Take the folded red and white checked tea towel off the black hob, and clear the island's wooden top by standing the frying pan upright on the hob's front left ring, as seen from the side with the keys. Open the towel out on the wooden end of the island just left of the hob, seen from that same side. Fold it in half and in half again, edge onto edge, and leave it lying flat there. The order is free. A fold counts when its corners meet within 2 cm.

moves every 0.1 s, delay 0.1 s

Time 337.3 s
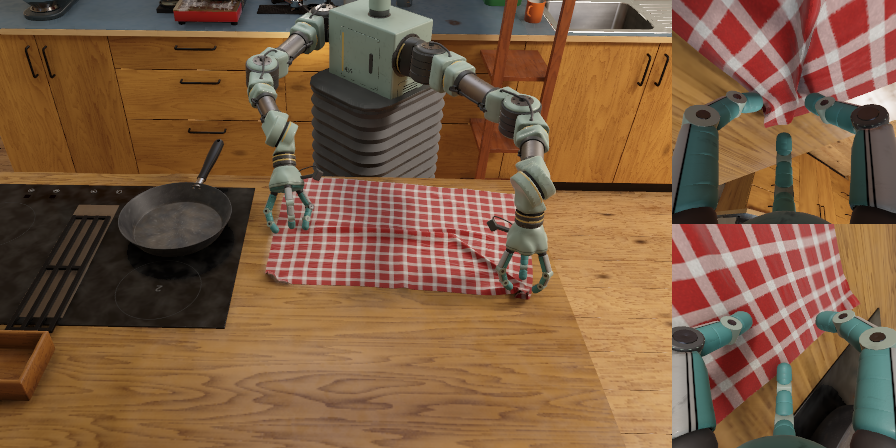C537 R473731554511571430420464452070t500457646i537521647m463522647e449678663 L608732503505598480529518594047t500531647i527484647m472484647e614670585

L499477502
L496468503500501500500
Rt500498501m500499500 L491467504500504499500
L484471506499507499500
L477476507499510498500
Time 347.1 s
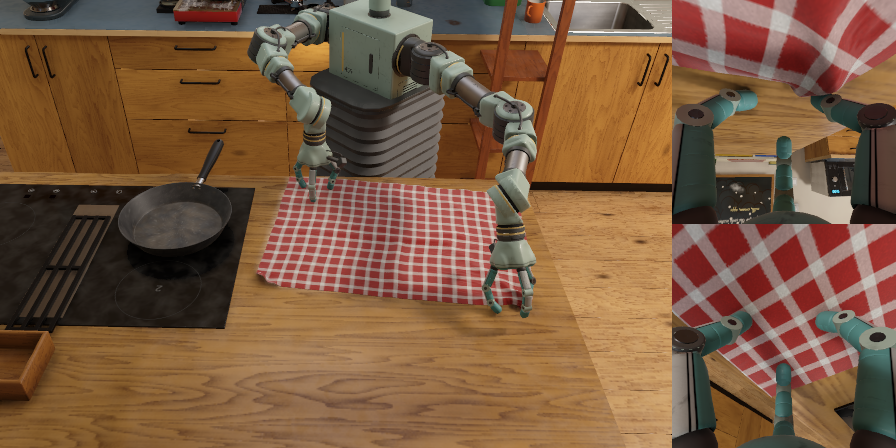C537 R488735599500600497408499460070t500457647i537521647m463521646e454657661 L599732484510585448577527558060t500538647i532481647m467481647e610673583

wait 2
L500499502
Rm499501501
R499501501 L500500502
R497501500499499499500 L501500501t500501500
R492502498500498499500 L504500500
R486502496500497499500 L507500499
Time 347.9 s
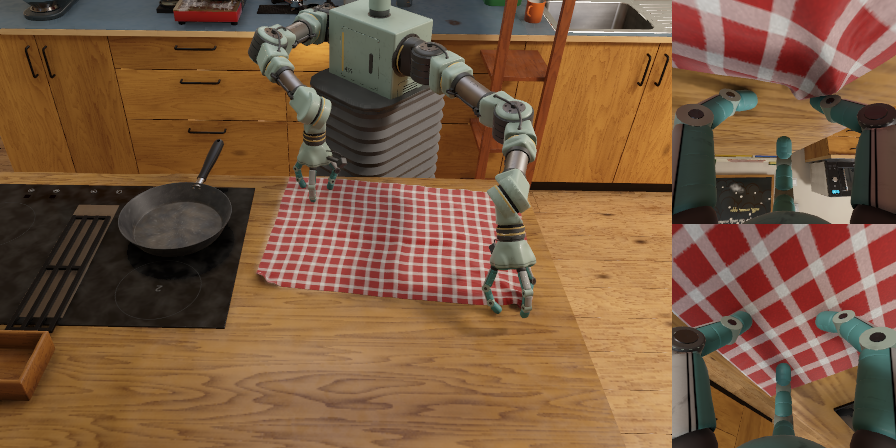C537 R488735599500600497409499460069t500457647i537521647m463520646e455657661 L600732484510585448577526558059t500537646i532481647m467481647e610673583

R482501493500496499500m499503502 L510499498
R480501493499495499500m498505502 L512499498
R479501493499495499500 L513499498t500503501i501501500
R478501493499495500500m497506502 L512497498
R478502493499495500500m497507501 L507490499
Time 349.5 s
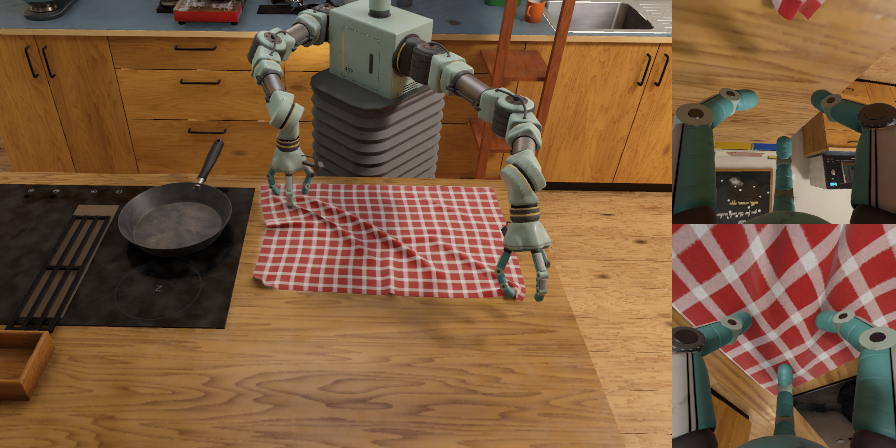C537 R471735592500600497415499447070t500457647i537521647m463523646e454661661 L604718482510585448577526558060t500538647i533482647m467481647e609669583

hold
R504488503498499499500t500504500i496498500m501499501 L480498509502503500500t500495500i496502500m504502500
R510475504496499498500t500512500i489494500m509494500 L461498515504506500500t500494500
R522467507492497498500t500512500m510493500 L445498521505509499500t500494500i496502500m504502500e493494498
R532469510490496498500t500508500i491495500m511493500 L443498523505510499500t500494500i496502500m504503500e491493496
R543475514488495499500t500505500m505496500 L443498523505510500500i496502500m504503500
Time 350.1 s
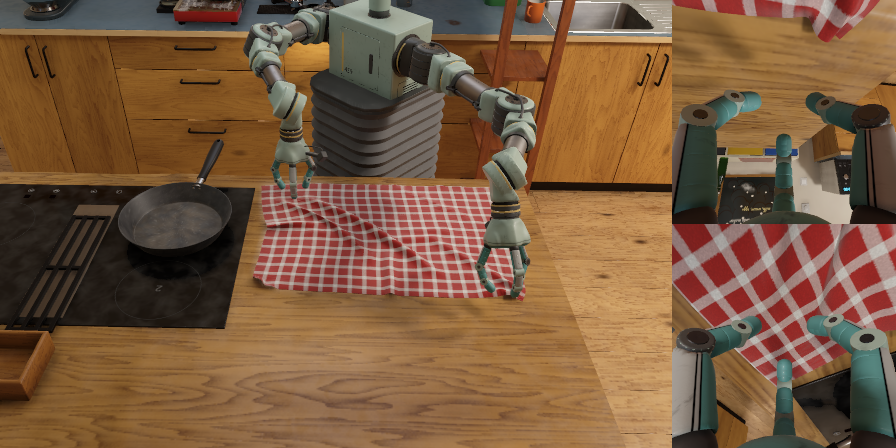C537 R475728593502600492416497446050t500468647i528516647m470518647e452656663 L590718486507587451581524554050t500532647i529484646m471483647e609668583

R550479516487495499500t500501500i499500500e493488507 L443499523506510501500i496502500m504502500
R556484518486495498500t500514495i484491493m516491493e496493504 L444500522506510500500t500492497i491505497m509505497
R559488519485494498500t500502499i498499499m502499499e501494501 L443500522507510500500t500499500i498501500m502501500
R559492519485494498500t500499501i502501501 L443499521506510500500
R559494519485494498500m494503503 L442498522506510500500
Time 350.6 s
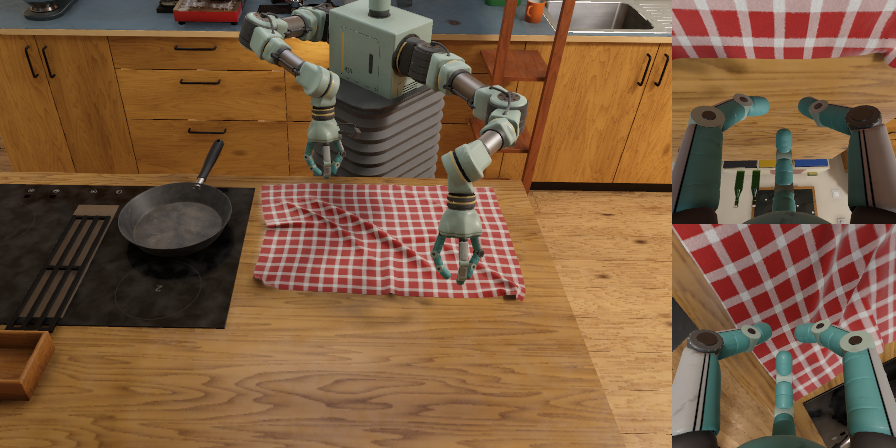C537 R498720599505596472420487441030t500476645i519511644m480512644e448649666 L566719495500591458588519543035t500525646i522487646m478487646e604666580

R558497518486494498500 L443498522506510500500
R557499518487495498500 L443499522506510500500t500501500
R555502517488495498500 L443499521506510500500
R550504515489496498500 L446499520505509500500
R535503511492497499500 L462498515504507500500
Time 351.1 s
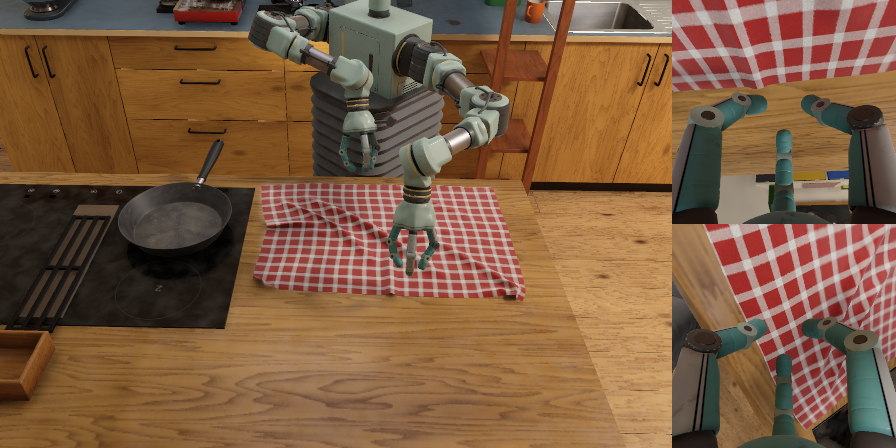C537 R523720605510588454425476438040t500472647i524514647m476514647e456647663 L540719504495594467594516530039t500528647i524486646m476486646e592664577

L481498509
hold
hold
hold
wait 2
L501498501
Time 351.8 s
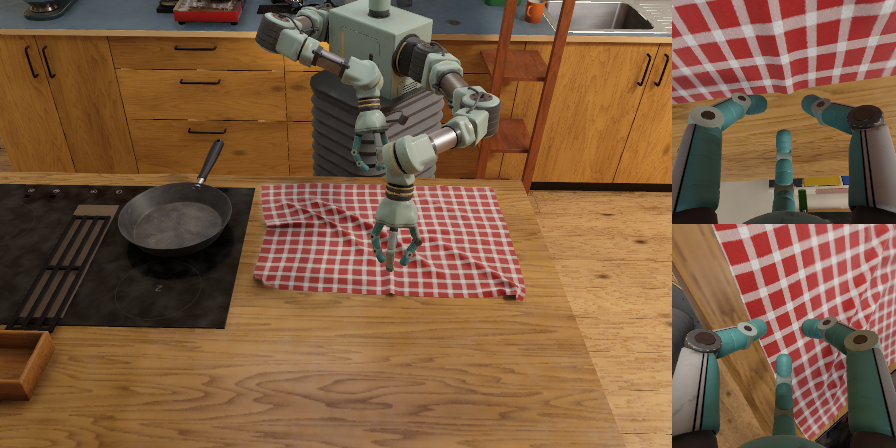C537 R529720607511586450426473438040t500472647i524514647m476514647e461647661 L533719506494595470595515527039t500528647i524486646m476486646e587663575

R499499502
hold
hold
hold
R502508495 L499510498
R505518489 L499521495
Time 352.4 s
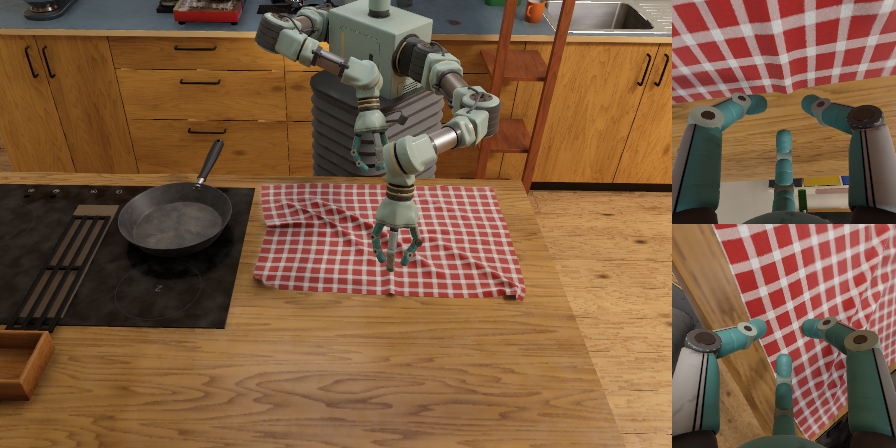C537 R529721607511586450426473438040t500472647i524514647m476514647e460647661 L533719506494595470595515527039t500528647i524486646m476486646e587663575

R507526485 L498530492
R507526486 L499529492
R505521490 L499523495
R503516495 L499516498
R501511499 L499510501
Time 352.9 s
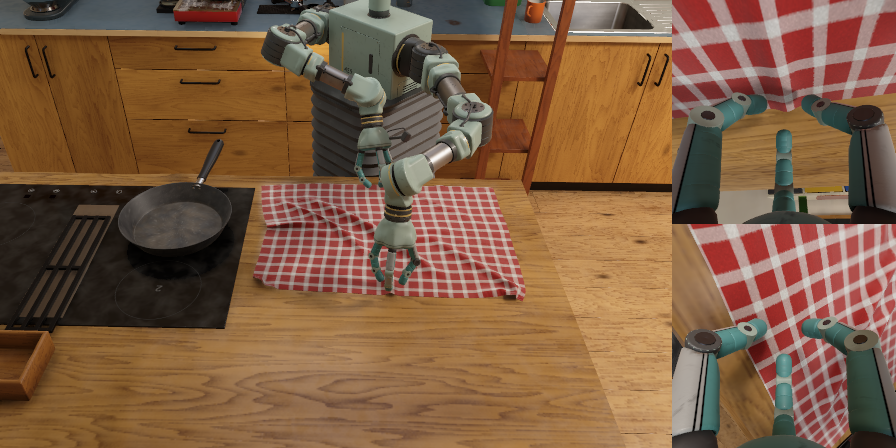C537 R531731601511586450426474438040t500472647i524514647m476514647e464655658 L533731502494595470595515527039t500528647i524486646m476486646e583669574

R500508501 L500507502
R500505502 L500504502
hold
Rt500498500
hold
Rt500497501
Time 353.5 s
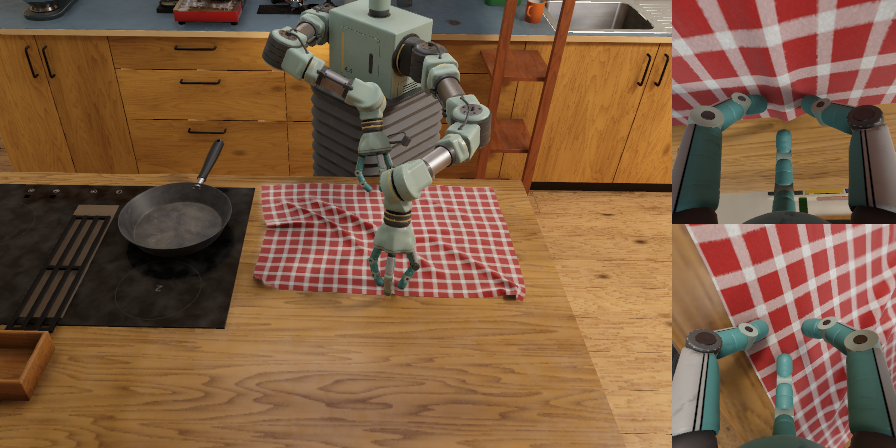C537 R532733600512585449426474438039t500474646i524514647m476514647e465658657 L533734502494595470595515527039t500528647i524486646m476486646e582671574

hold
Rt500497501 L500500501
Rt500496501 L500501501
Rt500496502m499499500
R499501502
Rt500496502m498500500
Rt500495502
Rm499500500 Li501499500
Li501499501
Rt500494501 L500501501
Rt500502501i497498500m503499500 Lt500497500i498502500m503502500
Rt500504500i496497500m504498500 L500502502t500496500i496502500m504502500
R499503503i496497500m504498500 Lt500496500m504502500
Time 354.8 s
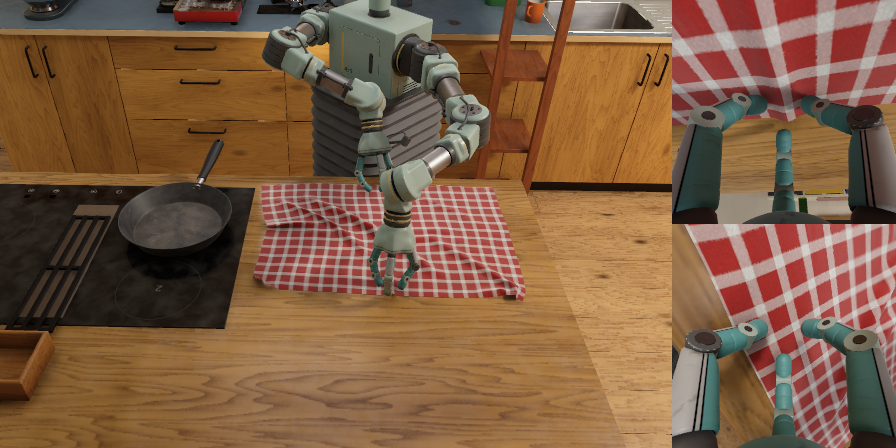C537 R532733600512585449426474438037t500474646i523514647m477513646e465658657 L533734502494595470595515527037t500526646i523487646m478487647e582671574

Rt500505500i496497500m504498500 L501502503t500496500i497502500m504502500
R499502503i496498500m504498500 L500502503t500496500i497503500m504502500
R498502503t500503501i495498500m504498500 L500502503i497503500m504502500
Rt500503501i495498500m503497500 L500502503t500497501i497503501m504503500
R498502502t500504501i495497500m504497500 L501502503t500497501i497502501m504503500
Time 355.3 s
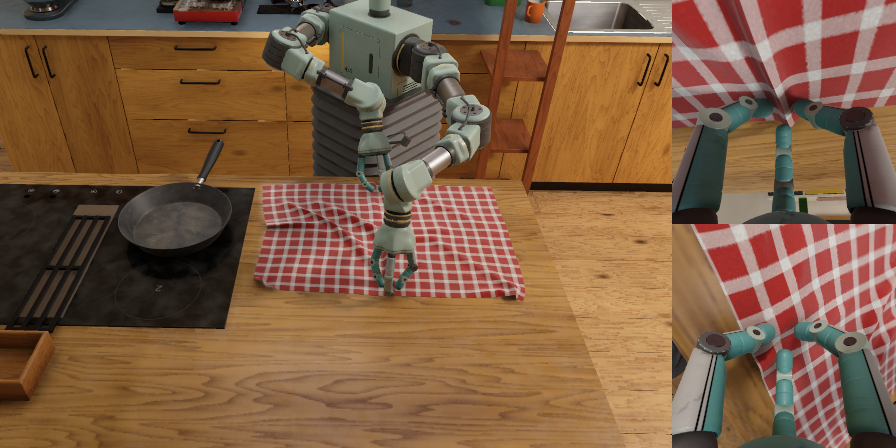C537 R532734601512585449426474438023t500482646i517510647m483511646e465658657 L533734503494595469595515527024t500520646i517489646m483490647e582671574

R498503502t500504500i496497500m504497500 L501503503t500497501i497503501m504503500
Rt500505500i495497500m504497500 L500503503t500496500i496503500m505502500
R498502502t500504500i495497500m504497500 L500503503t500495500i496504500m505502500
R498502503t500504501i495497500m504496500 L500503503t500496500i496503500m505503500
Rt500503501i495497500m503496500 L501503503t500496501i496503500m505503500
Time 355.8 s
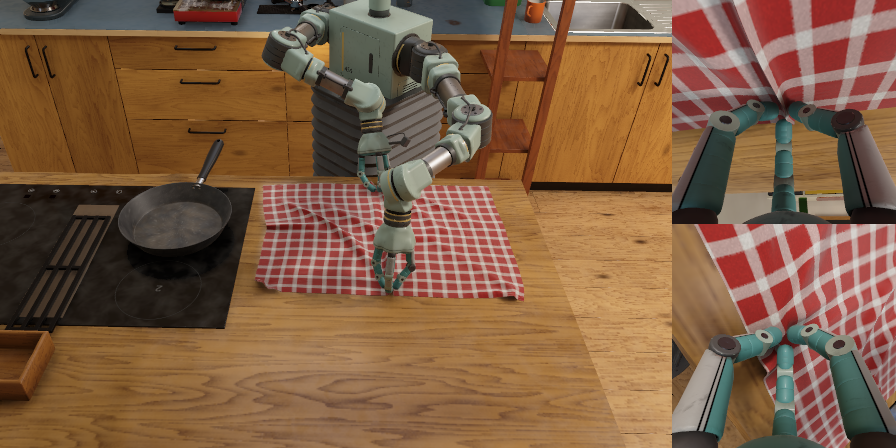C537 R531734601512585449426474438008t500490646i510506647m489508647e465658657 L533734503493595469595515527010t500513646i511493646m490494647e583671574

R499502502t500504501i495497500m504496500 Lt500496501i496503500m505503500
R499502502t500504500i494497499m504496500 L501502503t500496500i496503500m505503499
Rt500505500i494496499m504496500 L500503503t500495500i496504500m506504499
Rt500505500i493495499m505496500 L500503503t500499499i495504499m502503498
R498502501t500506499m505495499 Li494505499m502503498
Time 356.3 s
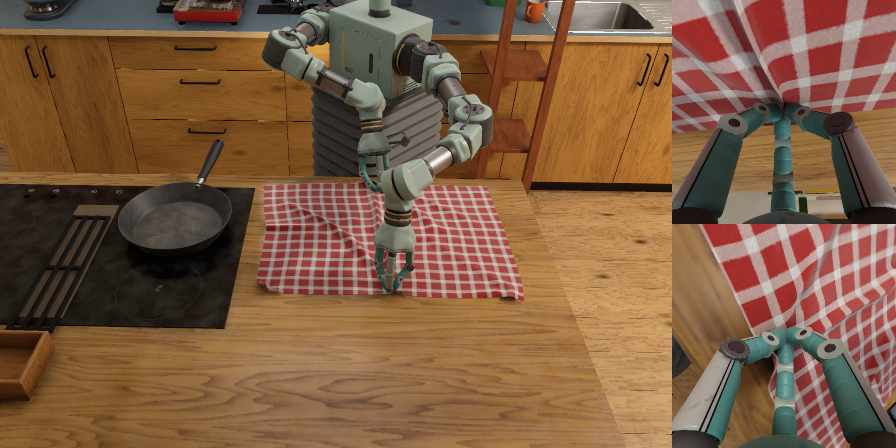C537 R532734602512585449426473438000t500494647i507505649m493506648e464658657 L533734504494595469595515526003t500510648i507495648m493494649e584671574

Rm506495499 Li494505499
Rt500509495i485491491m510492493 Lt500492497i491507494m511508494
Rt500521487i470482476m525484480 Lt500479488i477515480m526516480
Rt500532476i459475458m536477463 Lt500469478i466521463m537522464
Rt500534473i457474452m539476457 Lt500467476i464523459m539524459
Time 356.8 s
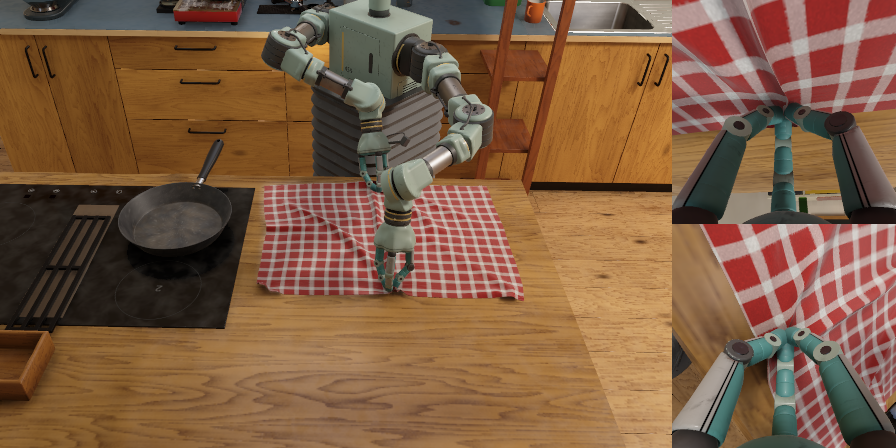C537 R531735602512585449426474438000t500496647i506505650m495505648e464658657 L533734504493595469595515526000t500510647i504495647m493495648e584671574

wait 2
R499494501 L500495502
R499485501 L500486501
R499475501i458474454m537475459 L500476501t500468477i465523461
R500470502t500528480i463477464m533478468 L500469502t500473482i470520470m533521469
R501475503t500529479i462476462m534478467 L501474504t500479487i476516478m528517477
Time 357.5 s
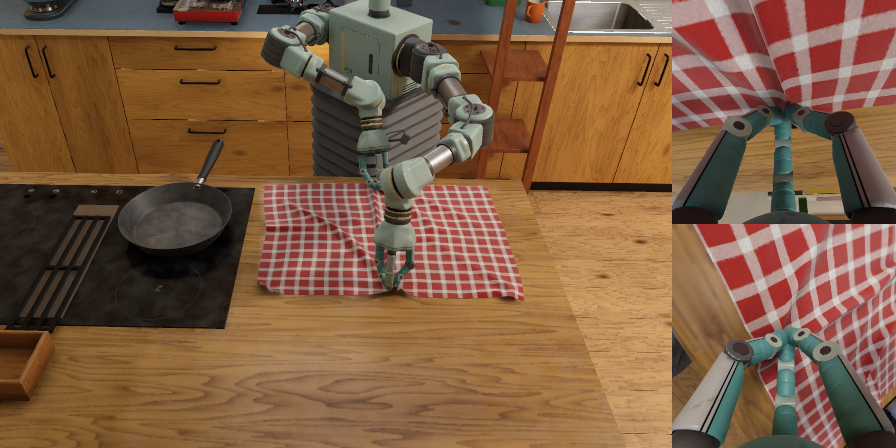C537 R531731602511586450426474438000t500497647i505505650m496505648e464655658 L533732504494595470595515527000t500509646i503495647m493495648e584669574

Rt500531476i459475456m536476461 Lt500483491i482513485m522514484
R500495502t500533473i458474452m538475457 L500494502
Rt500499500i498497497m501497499
L499499501
hold
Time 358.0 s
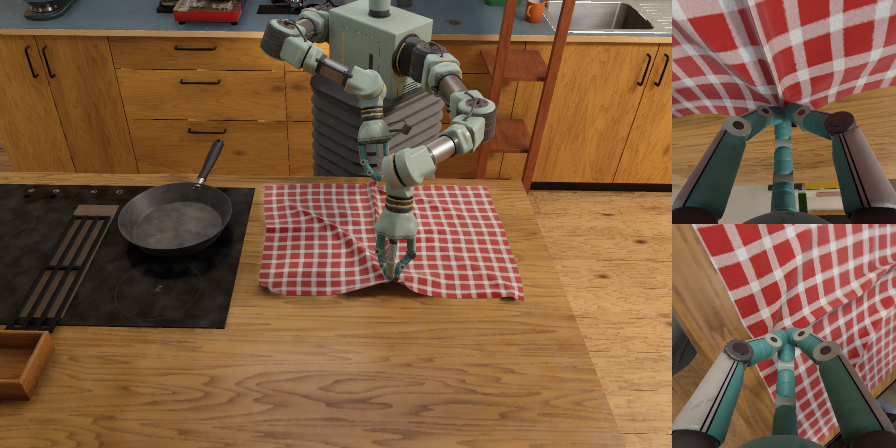C537 R531725602511586450426473438000t500496647i506504650m495505648e464651659 L533725504494595470595515527000t500510647i504495647m493495648e585667575

Rt500504497i493496495m506495496
Rt500507496i489494493m509493494
R501498503t500507496m510493494
Rt500505497i492495495m507495496
Rt500504498i494496496m505496497
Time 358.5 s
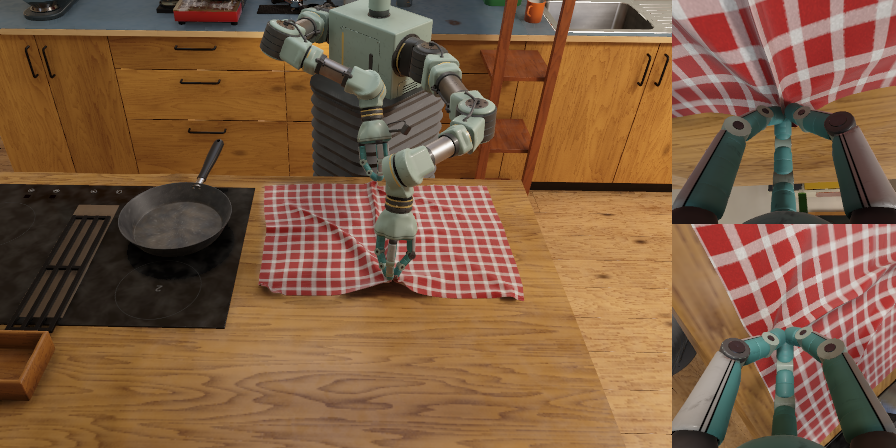C537 R531725602511586450426473438000t500494647i507504648m494505648e464651659 L533725504494595470595515527000t500510647i504495647m493495648e585667575

hold
Ri493496496m506496497
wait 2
Rm506496496
Ri493497496
hold
Ri493496496
R500499501501499500500t500503498i493497496m505497497
R500500500502497501500t500496499i500501498m498501499
R500500498504495501500t500483500i512507499m487507500
R500501497505492502500t500480499i518511499m481511499
R500501496506491502500t500481500i517510500m483510500
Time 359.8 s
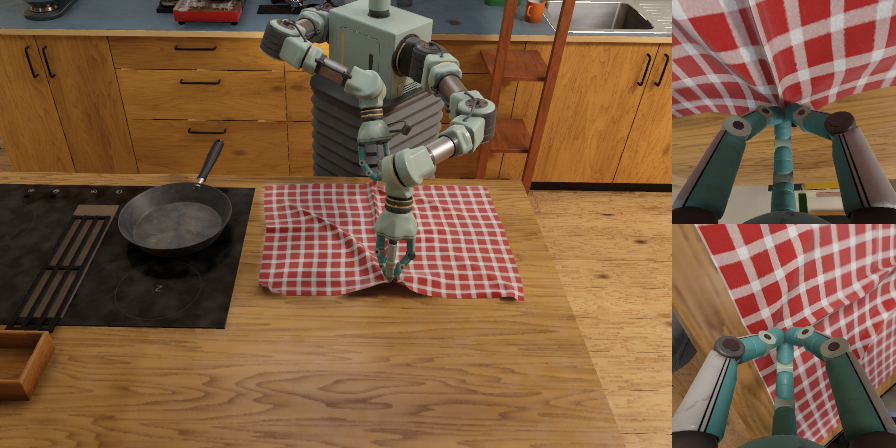C537 R531726602512587452428474436006t500488646i509506647m491506647e464651658 L533726504494595470595515527000t500510647i504495647m493495648e585667575

R500502496506490502500t500490500m489506500
R500503496507491502500i504502500m496502500
R500504496506492502500
R500505497506493502500e504514496
R500506498504494501500m500499500e501520496
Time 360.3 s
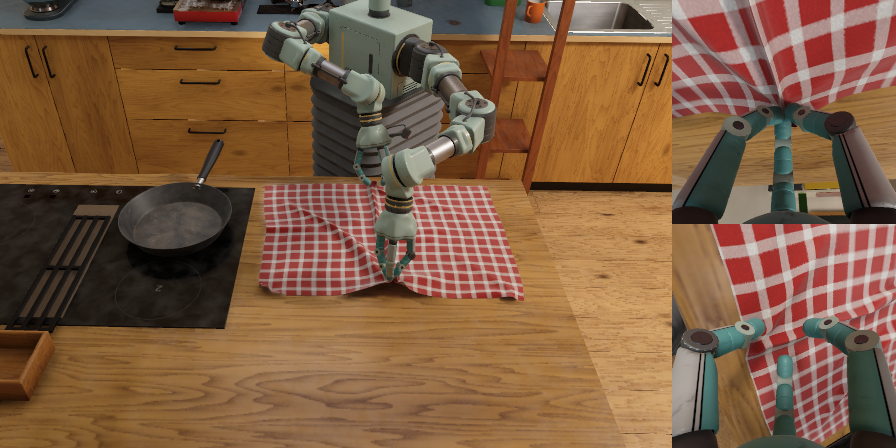C537 R531727600515591463438479424043t500470647i525515647m475516647e466652658 L533726504494595470595515527000t500510647i504495647m493495648e585667575

R500507499503495501500t500501500i500499500e499526496
R500508500e499523497
R499509501e499519498
R500508502500500500500e501514498
R500508502e500512499
